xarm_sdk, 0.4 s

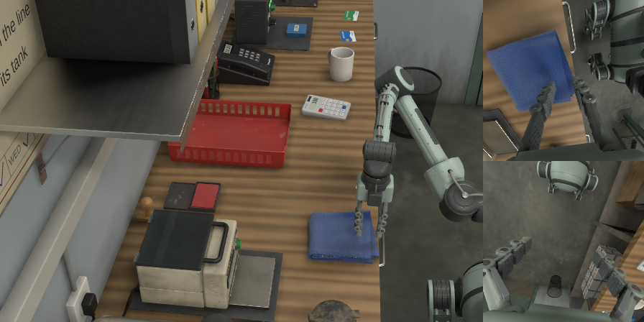R 481 29 242, 0 0 -100, 0 100 0, 116. L -16 440 62, 0 0 -100, 0 -100 0, 36. Camera -1293 550 1256, 78 13 -61, 14 -99 -3
right.set_servo_cartesian([480.7, 28.7, 242.1, -180.0, 0.0, -179.9])
right.set_gripper_position(850)
left.set_servo_cartesian([-16.2, 439.6, 61.9, -179.8, -0.2, -0.2])
left.set_gripper_position(263)

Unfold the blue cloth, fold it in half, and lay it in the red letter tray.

right.set_servo_cartesian([480.7, 28.7, 241.8, -180.0, 0.0, -180.0])
left.set_servo_cartesian([-15.5, 435.9, 51.0, -179.8, -0.2, -0.2])
left.set_gripper_position(292)
